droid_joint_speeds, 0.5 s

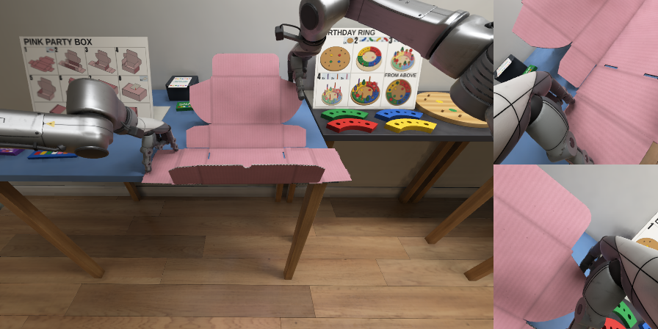R joints 96 47 -70 62 -102 75 -144, 782 -143 949, -5 -1 -100, 100 0 -5, 77, tips 6 -31 124, 17 79 124, 7 47 80, -11 43 71. L joints 94 80 -101 128 61 -44 58, 611 241 819, -1 2 -100, -91 41 1, 64, tips 10 5 134, 17 -103 137, 6 -47 80, -11 -44 72. Torso joints 500. Base. Head 0 41. Camera 140 1 1206, 75 0 -66, 0 -100 0

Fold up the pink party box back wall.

[0.00, 0.00, 0.00, -0.01, 0.00, 0.00, 0.00, 0.26, 0.000, 0.000, 0.000, 0.000, 0.000, 0.000, 0.000, 0.000, 0.000, 0.000, 0.000, 0.000, -0.03, 0.00, 0.01, 0.00, -0.05, 0.02, 0.03, 0.34, 0.000, 0.000, 0.000, -0.001, -0.010, -0.007, 0.000, 0.000, 0.000, 0.000, 0.000, 0.000, 0.000, 0.000, 0.000, 0.000, 0.00, 0.00]
